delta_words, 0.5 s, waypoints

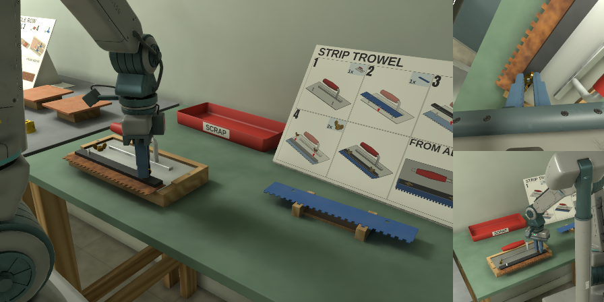R -159 338 680, 0 100 0, -5 0 100, 12. Base. Camera 396, 1 40 92, 100 -1 0

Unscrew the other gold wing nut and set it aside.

R right 0 ccw 70 close 5 B500500500
